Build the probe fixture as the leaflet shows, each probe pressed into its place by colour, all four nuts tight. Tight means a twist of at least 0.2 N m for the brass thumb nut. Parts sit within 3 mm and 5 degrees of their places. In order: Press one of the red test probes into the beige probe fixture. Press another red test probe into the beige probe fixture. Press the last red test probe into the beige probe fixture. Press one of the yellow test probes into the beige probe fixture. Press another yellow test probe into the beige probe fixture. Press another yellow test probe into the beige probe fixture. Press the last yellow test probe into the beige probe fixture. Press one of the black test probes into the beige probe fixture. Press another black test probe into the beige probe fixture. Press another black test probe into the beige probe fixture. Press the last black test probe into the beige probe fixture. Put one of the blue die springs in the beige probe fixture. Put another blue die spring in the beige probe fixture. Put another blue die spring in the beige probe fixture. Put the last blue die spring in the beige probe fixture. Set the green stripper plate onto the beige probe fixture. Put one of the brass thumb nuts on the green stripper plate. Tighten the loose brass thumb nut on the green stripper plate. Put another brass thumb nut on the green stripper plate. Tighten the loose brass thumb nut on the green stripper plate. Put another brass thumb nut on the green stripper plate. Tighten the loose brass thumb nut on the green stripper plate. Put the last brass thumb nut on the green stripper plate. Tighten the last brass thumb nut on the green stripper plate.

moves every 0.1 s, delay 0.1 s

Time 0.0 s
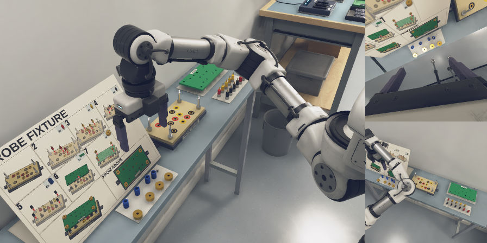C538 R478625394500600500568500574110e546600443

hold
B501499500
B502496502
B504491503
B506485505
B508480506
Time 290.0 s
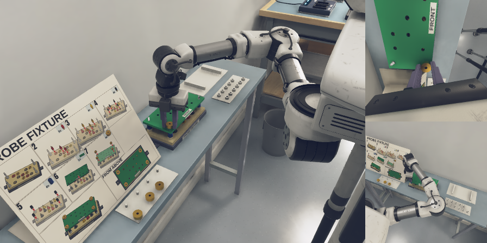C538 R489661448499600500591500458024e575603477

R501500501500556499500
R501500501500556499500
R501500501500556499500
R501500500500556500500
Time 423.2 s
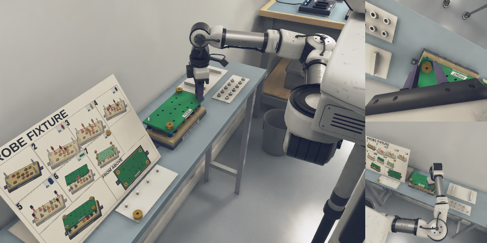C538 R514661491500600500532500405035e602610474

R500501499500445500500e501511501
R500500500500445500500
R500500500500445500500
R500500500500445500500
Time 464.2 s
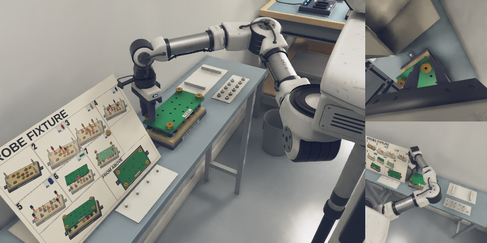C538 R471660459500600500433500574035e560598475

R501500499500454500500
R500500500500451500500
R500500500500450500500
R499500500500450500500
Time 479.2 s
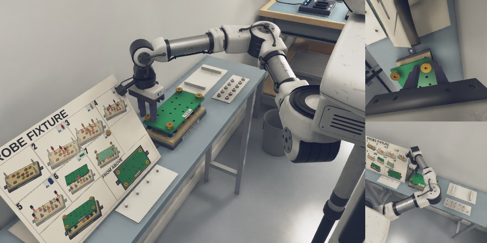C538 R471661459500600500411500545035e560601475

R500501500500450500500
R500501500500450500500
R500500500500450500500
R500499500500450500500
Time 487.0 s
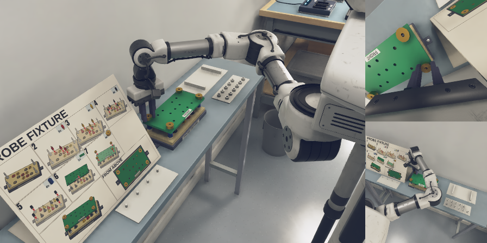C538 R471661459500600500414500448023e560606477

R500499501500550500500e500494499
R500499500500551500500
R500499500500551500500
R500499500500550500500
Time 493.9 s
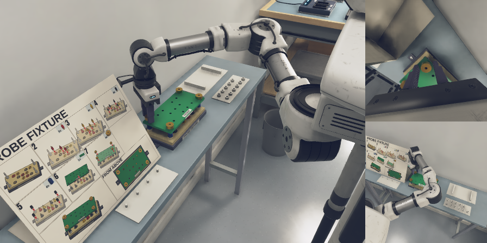C538 R471661459500600500452500588035e560598475

R500501500500476500500
R501500500500470500500
R501500500500462500500e500511502
R500500500500455500500
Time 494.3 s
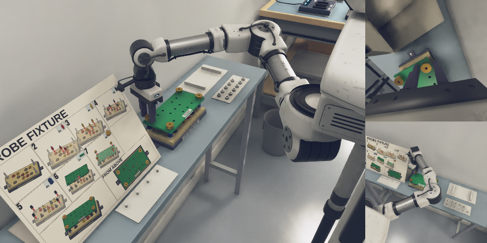C538 R471661459500600500424500565035e560601475

R499501500500451500500
R500501500501450500500
R500501500500450500500
R500500500500450500500
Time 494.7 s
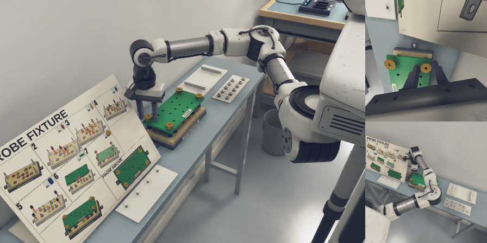C538 R471661459500600500400500502035e560605476

R500500500500450500500
R500500499500450500500
R500500499500450500500
R500499500500451500500
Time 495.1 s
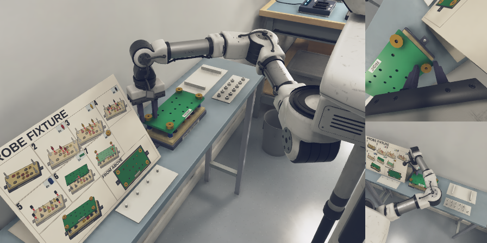C538 R471661459500600500423500437035e559608477

R500499500500457500500
R500500500500466500500
R500501500500480500500
R500500500500492500500
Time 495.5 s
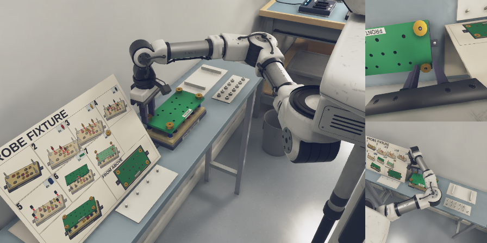C538 R471661459500600500468500405035e559609477

hold
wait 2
R500500500500500500465
hold
hold
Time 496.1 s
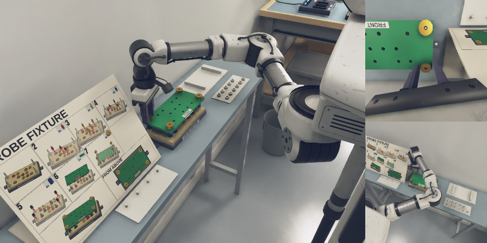C538 R471661459500600500471500404035e559609477

hold
hold
hold
R500500500500502500500
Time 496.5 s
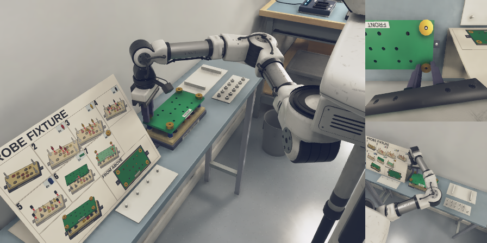C538 R471661459500600500471500404023e559609477

R499501500500508500500
R499501500500516500500e500502501
R499501500500529500500
R499501500500540500500
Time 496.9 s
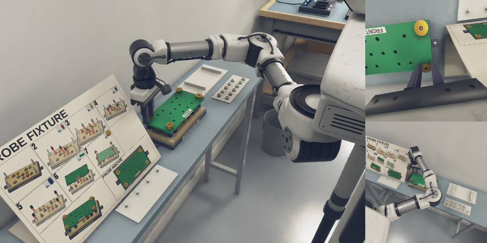C538 R471661459500600500450500413023e559609477

R499501500500548500500
R499501500500550500500
R499501500500551500500
R500500501500551500500
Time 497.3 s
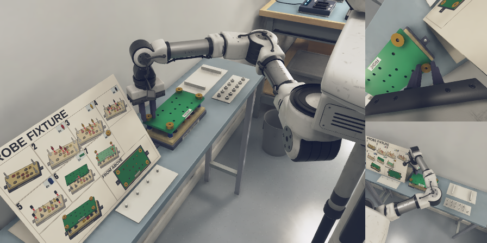C538 R471661459500600500407500464023e559606477

R500500501500551500500
R500500500500550500500
R500500500500550500500e501493498
R500500501500550500500
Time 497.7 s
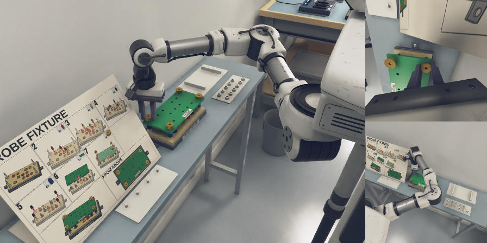C538 R471661459500600500406500533023e560602476

R500500501500549500500
R500500501500546500500
R500500501500537500500
R500500501500525500514
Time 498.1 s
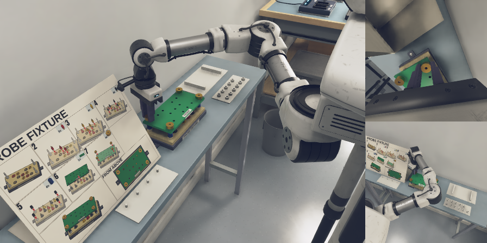C538 R471661459500600499443500582023e560599475

R500500501500513500512
hold
hold
hold
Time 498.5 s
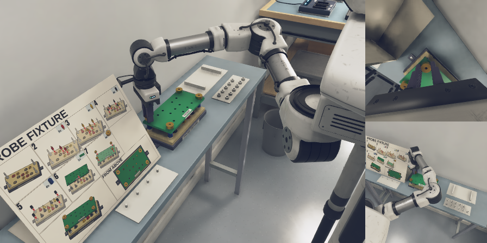C538 R471661459500600500453500588036e560598475

hold
R500500500500499500500
R500500500500492500500
R500500500500484500500
R500500500500476500500e499508502
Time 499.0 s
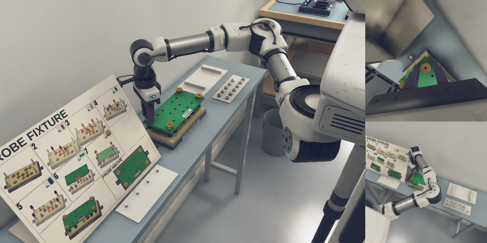C538 R471661459500600499447500585035e560598475

R500500500500470500500
R500501500500462500500
R500500499500455500500
R500500499500451500500
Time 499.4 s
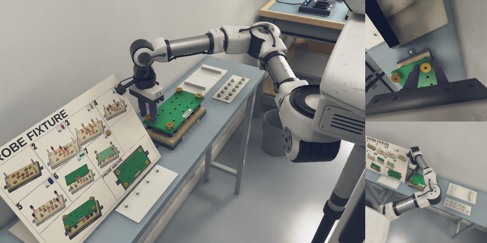C538 R471661459500600499415500552035e560602476

R500500500501450500500
R500501500500450500500
R500500500500450500500
R500500500500450500500
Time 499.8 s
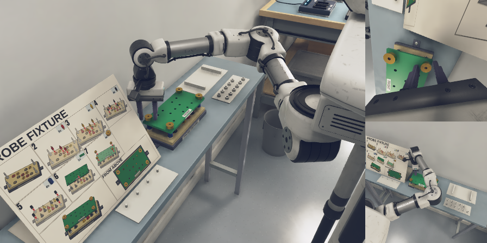C538 R471661459501600500401500484035e560605476

R500500500500450500500e499511502
R500500500500450500500
R500500500500451500500
R500501500500457500500
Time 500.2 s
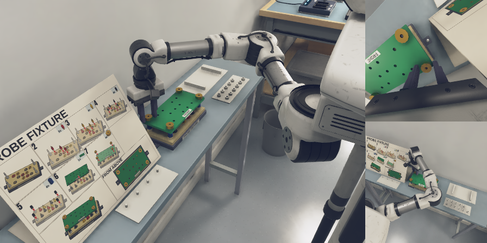C538 R471661459500600500435500424035e559609477

R500501500500465500500
R500500500500480500500
R500500500
R500500500500499500500
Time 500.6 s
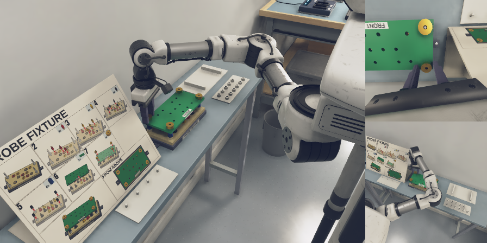C538 R471661459501600500470500404035e559610477

hold
R500500500500500500465
hold
hold
hold
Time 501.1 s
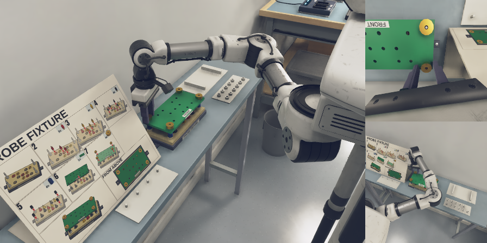C538 R471661459501600500471500404033e559610477

hold
hold
R500500501500504500500
R500500500500512500500
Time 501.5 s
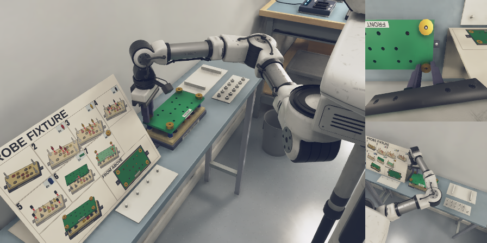C538 R471661459500600500471500404023e559610477

R500500500500523500500
R500500500500535500500
R500500500500544500500
R500500500500549500500e501495499
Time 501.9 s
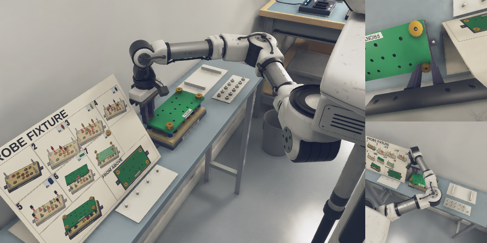C538 R471661459500600500437500422023e559608477

R500500500500550500500
R500500500500550500500
R500500500500550500500
R500499500500551500500
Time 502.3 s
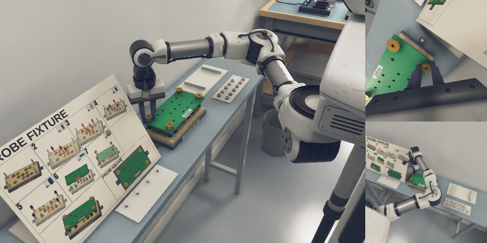C538 R471661459500600500402500481023e560605476

R500499500500551500500e500493499
R500499500500550500500
R500499500500549500500
R500499500500548500500
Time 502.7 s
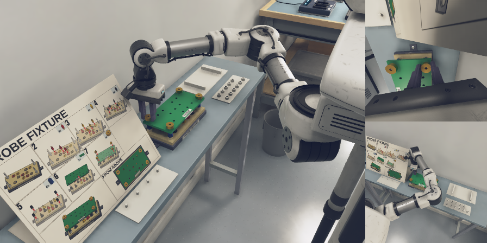C538 R471661459500600499413500549023e560602476

R500498500500542500500
R500498500500531500500
R500498500500519500515
R500498500500508500512
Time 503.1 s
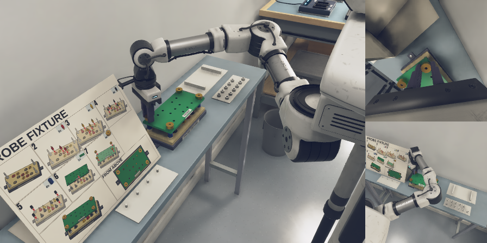C538 R471661459500600500450500586023e560598475

hold
hold
hold
hold
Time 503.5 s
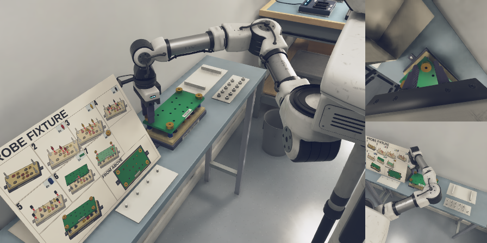C538 R471661459500600500453500588036e560598475

R500501500500496500500
R500501500500489500500
R500501500500480500500
R500500500500473500500
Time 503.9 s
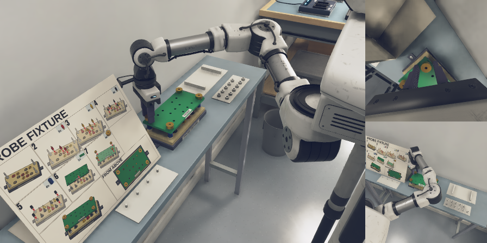C538 R471661459500600499444500583035e560599475

R500500500500466500500
R499500500500458500500e498511502
R499500500500452500500
R500500500501450500500
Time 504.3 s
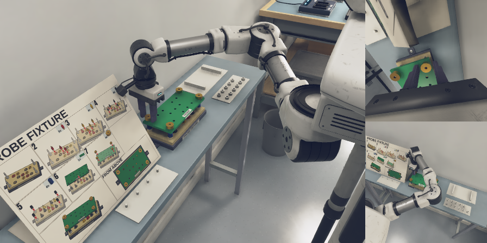C538 R471661459500600499410500544035e560603476

R500500500501450500500
R500500499500450500500
R500500500500450500500
R500501501500450500500
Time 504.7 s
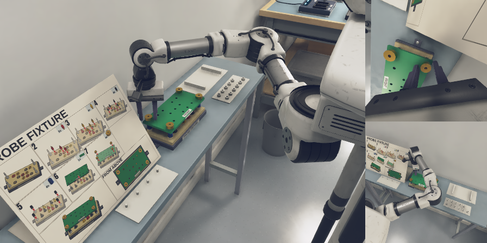C538 R471661459500600500403500475035e560606476

R500501501500450500500
R500501500500450500500
R500500500500454500500e499510502
R500500500500461500500
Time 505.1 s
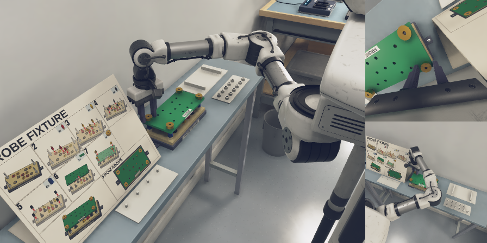C538 R471661459500600500442500419035e559609477

R500500500500473500500
R500501499500487500500
R500500499500496500500
R500500500
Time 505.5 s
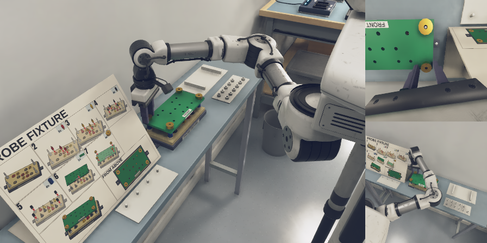C538 R471662459500600500471500404035e559611477

hold
hold
R500500500500500500465
hold
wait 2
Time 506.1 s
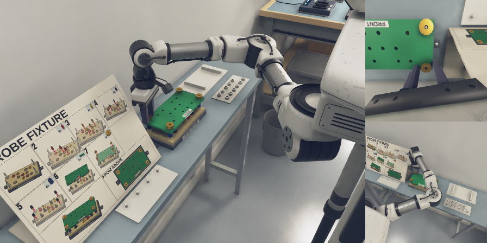C538 R471662459500600500471500404032e559611477

hold
hold
R500500500500505500500
R500500500500512500500
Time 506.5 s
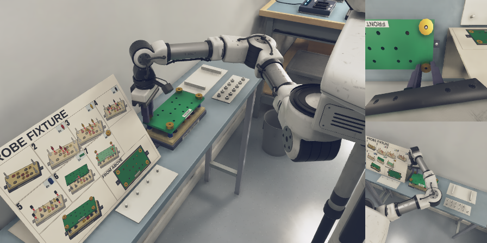C538 R471662459500600500471500404023e559610477

R500500500500523500500
R500499500500535500500
R500499500500544500500
R500499500500548500500
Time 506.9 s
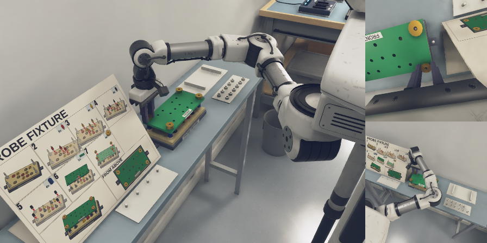C538 R471662459500600500437500422023e559608477

R500499500500550500500
R500500499500551500500
R500500499500550500500e500494498
R500500499500550500500
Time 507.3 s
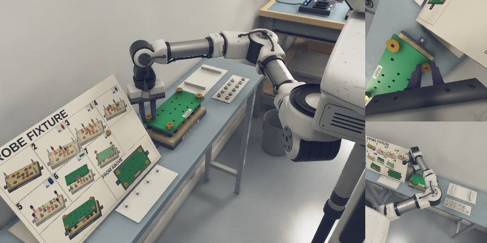C538 R471662459500600500402500481023e560605476

R500500499500550500500
R499499500500550500500
R499499500500550500500
R499499500500549500500e499492499
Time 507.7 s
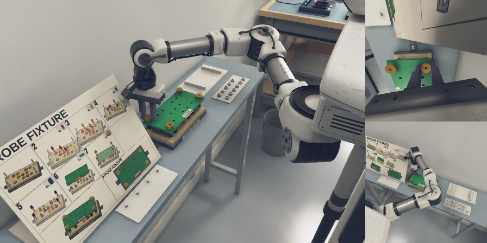C538 R471662459500600500413500549023e560601475

R499499500500542500500
R499499499500531500500
R499499499500518500515
R498499499500508500512
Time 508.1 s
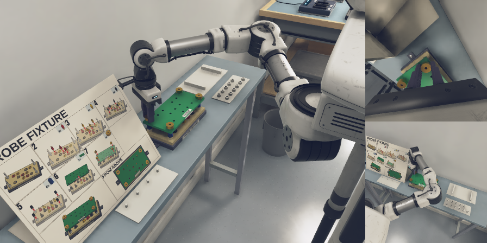C538 R471662459500600500450500587023e560599475

hold
hold
R500500500
hold
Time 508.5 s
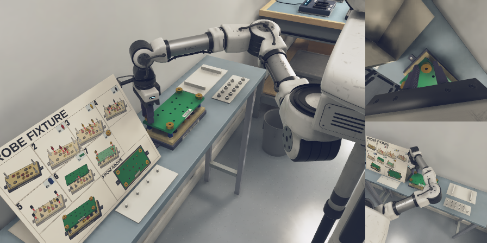C538 R470661459500600500453500589035e560599475

R501500501500496500500
R500501500500488500500
R500501500500480500500
R500501500500473500500
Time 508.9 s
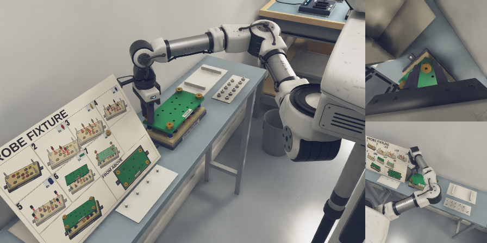C538 R471662459500600500444500583035e560600475

R500500500500466500500
R500500500500458500500
R500500500500452500500
R500500500500450500500e499512502
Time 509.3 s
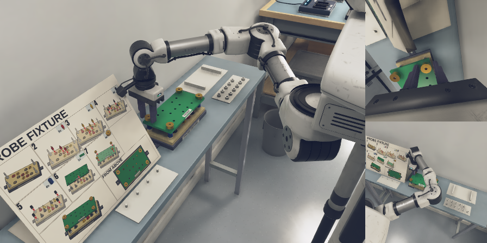C538 R471662459500600500411500545035e560603476

R500500500500450500500
R500500501500450500500
R500500501500450500500
R500501500500450500500
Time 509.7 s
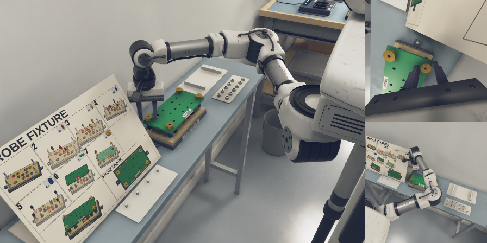C538 R471662459500600500403500476035e559607477

R500500499500450500500
R501499500500450500500
R501499500500454500500
R500500500500461500500
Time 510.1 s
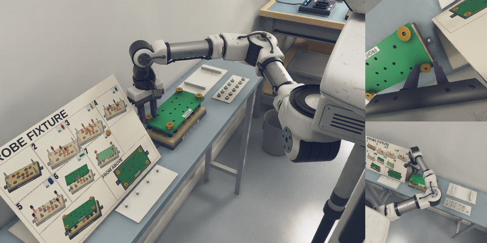C538 R471661459501600500442500419035e559609477

R500500500500473500500
R500500500500486500500
hold
hold
